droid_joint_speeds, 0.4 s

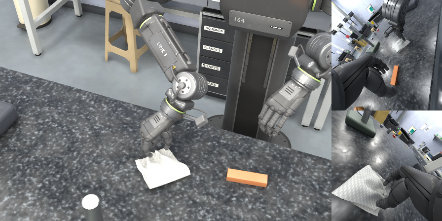R joints 104 18 -122 81 69 -75 110, 631 -138 41, 2 -2 -100, 75 -67 3, 27, tips 11 6 105, 16 55 105, 5 36 63, -8 34 55, -18 33 50. L joints 97 52 -88 112 80 -62 28, 521 128 148, 0 0 -100, -81 59 0, 49, tips 13 -8 104, 18 -70 105, 3 -70 105, -10 -70 102, -23 -72 92. Torso joints 657. Camera 1239 143 836, -66 -27 -70, -38 93 0

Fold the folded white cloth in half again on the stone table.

[-0.04, 0.00, -0.01, -0.01, -0.03, 0.03, 0.02, 0.67, 0.000, 0.000, 0.000, 0.003, 0.001, 0.000, 0.000, 0.000, 0.000, 0.000, 0.000, 0.000, 0.000, 0.000, 0.000, 0.00, 0.00, 0.00, 0.00, 0.00, 0.00, 0.00, 0.39, 0.000, 0.000, 0.000, 0.000, 0.000, 0.000, 0.000, 0.000, 0.000, 0.000, 0.000, 0.000, 0.000, 0.000, 0.000, 0.000]
